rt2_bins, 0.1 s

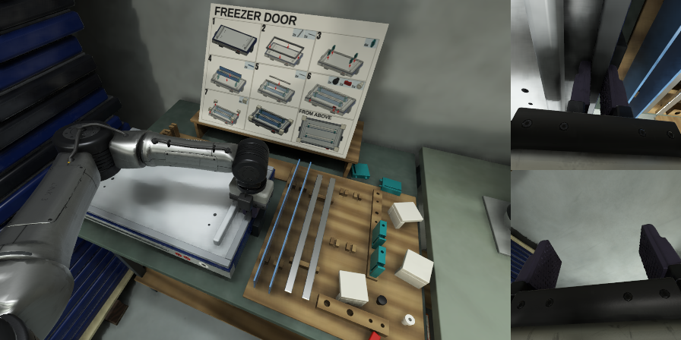R 309 -400 304, 0 0 -100, 0 -100 0, 94. L 464 303 84, -2 -1 -100, 38 -92 0, 15. Base. Head 44 48. Camera 217 54 625, 48 46 -74, 69 -72 0

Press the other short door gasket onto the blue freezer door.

0 128 128 128 128 128 128 0 128 128 128 128 128 128 187 128 128 128 128 128
